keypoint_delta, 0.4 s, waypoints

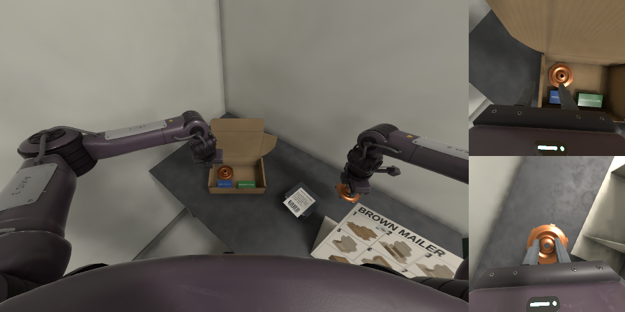R 469 584 270, 33 94 -5, -16 0 -99, 30. L -100 576 394, 0 95 31, 100 0 0, 47. Base. Head 0 53. Camera 712, 0 80 60, 100 0 0

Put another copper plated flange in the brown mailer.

R459498516494499486511498543 L500501501 B500500500
